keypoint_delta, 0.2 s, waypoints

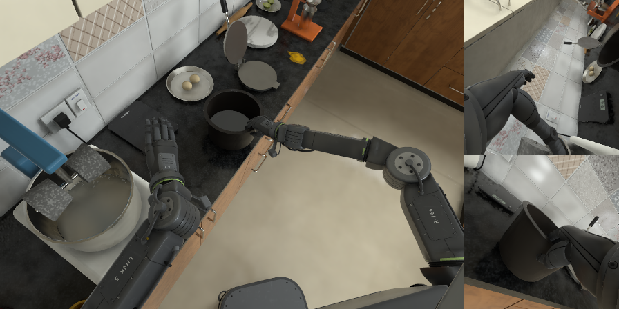R 162 802 534, -22 95 21, -68 -30 67, 0, tips 12 41 102, 20 50 104, 4 49 105, -10 49 103, -24 74 92. L -105 554 300, -42 76 49, -3 53 -85, 81, tips 12 31 89, 17 -110 90, 3 -110 91, -10 -111 88, -26 -105 70. Camera 906, 10 87 48, 99 -11 0

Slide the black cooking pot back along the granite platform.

R509504518501500501501499501t500531478i497487494m500487493r501489494l501500500 L500500500500500500500500500t499499500i500500500m500501500r500501501l500500500
